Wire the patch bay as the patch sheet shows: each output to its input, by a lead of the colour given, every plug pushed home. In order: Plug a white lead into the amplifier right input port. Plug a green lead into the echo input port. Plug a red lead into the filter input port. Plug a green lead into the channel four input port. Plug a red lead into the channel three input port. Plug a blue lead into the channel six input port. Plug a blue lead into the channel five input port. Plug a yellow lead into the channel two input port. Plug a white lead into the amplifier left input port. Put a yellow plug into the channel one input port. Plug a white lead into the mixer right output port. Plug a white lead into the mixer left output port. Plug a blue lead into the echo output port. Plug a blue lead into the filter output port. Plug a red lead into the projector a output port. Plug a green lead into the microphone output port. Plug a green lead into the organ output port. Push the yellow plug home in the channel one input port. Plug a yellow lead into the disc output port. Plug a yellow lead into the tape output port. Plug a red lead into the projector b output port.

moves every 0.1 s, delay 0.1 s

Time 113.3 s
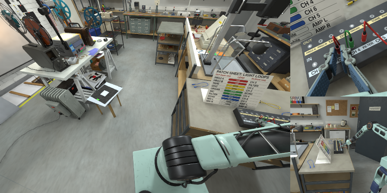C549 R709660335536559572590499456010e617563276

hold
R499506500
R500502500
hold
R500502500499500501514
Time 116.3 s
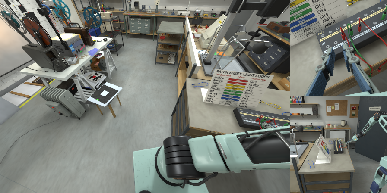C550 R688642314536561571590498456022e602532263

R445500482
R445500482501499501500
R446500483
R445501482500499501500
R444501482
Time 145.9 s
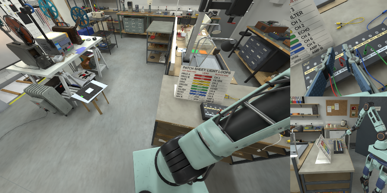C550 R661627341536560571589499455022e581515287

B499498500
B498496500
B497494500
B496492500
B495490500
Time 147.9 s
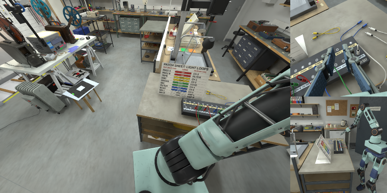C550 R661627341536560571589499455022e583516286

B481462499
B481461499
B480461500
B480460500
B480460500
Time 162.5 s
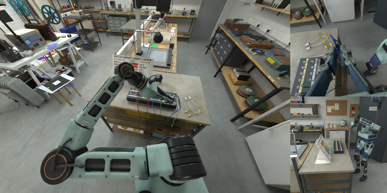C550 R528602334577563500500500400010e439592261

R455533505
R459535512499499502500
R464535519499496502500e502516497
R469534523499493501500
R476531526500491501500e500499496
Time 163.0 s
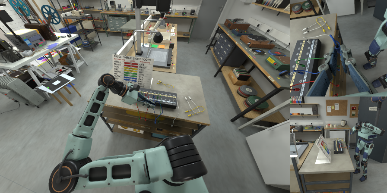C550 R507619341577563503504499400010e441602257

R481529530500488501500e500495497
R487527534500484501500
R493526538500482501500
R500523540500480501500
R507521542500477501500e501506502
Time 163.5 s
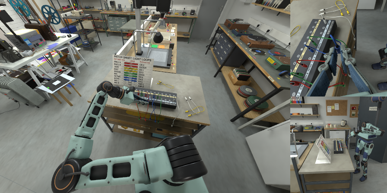C550 R501634360573564524532499405010e441603257

R511519544500474501500
R512518544501473500500
R511518540501474500500
R510518535501475500500e497487508
R509517529500478500500e497488512
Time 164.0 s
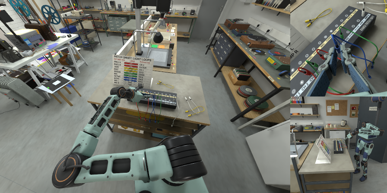C550 R505644382554565554571499430010e440600260

R508517524500481500500e498490516
R507516519501484500500e499494515
R506515514501487500500
R505513510500490499500
R503511507500492499500
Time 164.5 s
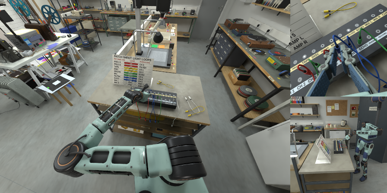C550 R508651392537564567588499452010e440599267

R502510503500495500500
R502508501
R501505500500499500500
R500504500
hold
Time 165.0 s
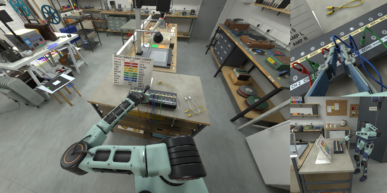C550 R508655392534564569590499456010e440604268

hold
hold
hold
hold
hold
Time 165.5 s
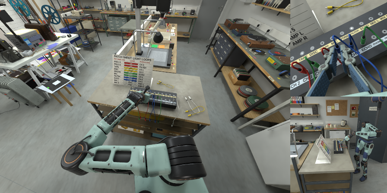C550 R508655392534564569590499456010e440604268

hold
R500503500501500500500
R500505500
R500507499501500500500
R500507499
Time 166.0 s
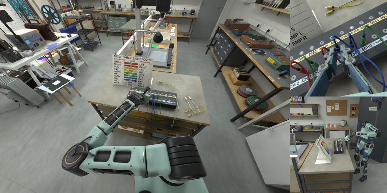C550 R508657392534563570590500456010e441606267

R500505500
hold
hold
hold
hold
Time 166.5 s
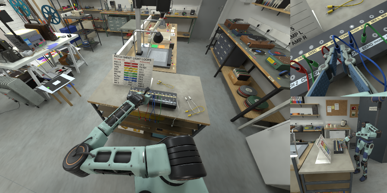C550 R508658393534563570590500456010e441606267

hold
R501507499
R500512499
R500515499
R500515499
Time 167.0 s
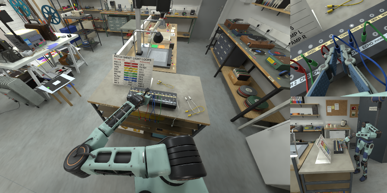C549 R508660393534561571590501456010e441608267

R501513499
hold
R500511499
hold
hold
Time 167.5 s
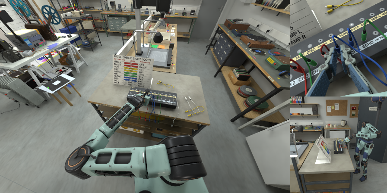C549 R508660393534561571590501456010e442609266

hold
R501506499
R501501500
hold
R501501499499500500514
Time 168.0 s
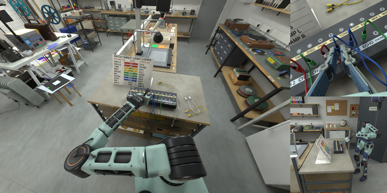C550 R508660392534563570590500456010e441608267

R501501499499500500511
hold
hold
R498500499500500500500
R495492493
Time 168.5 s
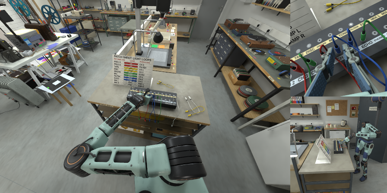C550 R508660392534563570590500456022e441607267

R492483485
R489475478e497477474
R487471474e498472467
R485468471e501468464
R486469472e503469463
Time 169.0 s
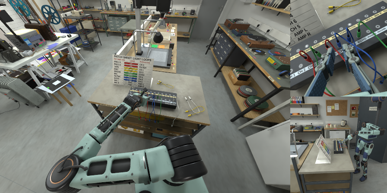C550 R502647380534563570590500456022e440595252

R492480482
R497492493
R500500500
hold
hold
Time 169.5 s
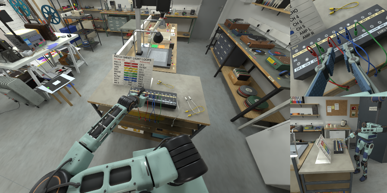C550 R500642375534563570590500456022e441590246

hold
hold
hold
hold
hold
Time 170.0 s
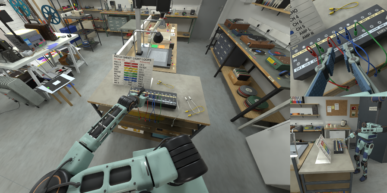C550 R500642375534563570590500456022e441590246

hold
hold
hold
hold
hold
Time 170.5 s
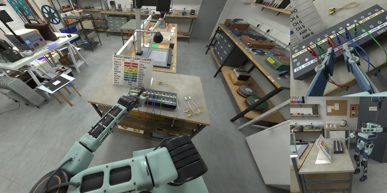C550 R500642375534563570590500456022e441590246

hold
hold
hold
hold
hold
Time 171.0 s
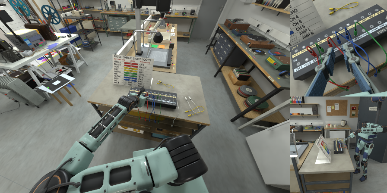C550 R500642375534563570590500456022e441590246

hold
R510495508493510504518
R521490516486520509500e492463565
R527487522484524512500e497463579
R528487520485524513500e506469580
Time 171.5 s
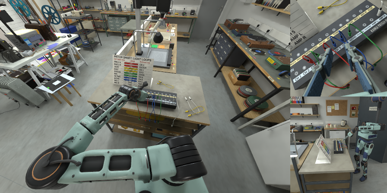C550 R507639381540577549577500436040e439578267

R527485518486524514500e515470580
R527486520488523515500e524471578
R526487521490523517500e531472573
R525488521491524518500e539474570
R524490523492524519500e546478567
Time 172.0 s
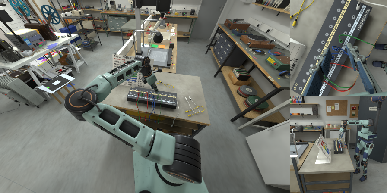C550 R522631392529595513541500409040e453563309

R523495527494523519500
R521500532497523519500
R518505537499524520500
R517512544501524521500e562502548
R517517549502524521500e563509542
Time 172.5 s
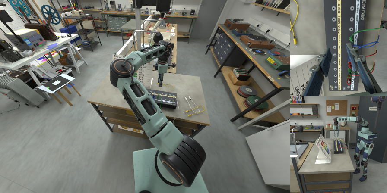C550 R533632410495600500497500400040e483558339

R515521552504524520500e562513535
R513523553507524520500e557516527
R513524555509524520500e554519521
R514524555510524518500e547520515
R513525553511523516500e539521511
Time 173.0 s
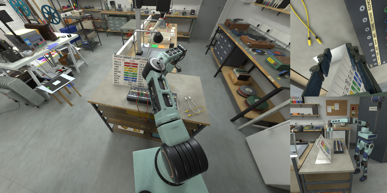C550 R541644438464592518454500411040e516568354

R511526548512521514500e529522508
R510528543512519512500e521523505
R509531537511517510500
R505534525508511506500
R501536513505506502500
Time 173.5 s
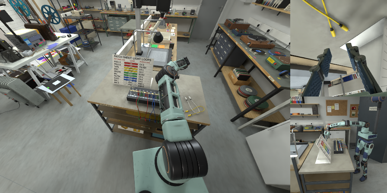C550 R546658458456578544429500429040e529580357

R499525505
R498511501501501500500
hold
hold
hold
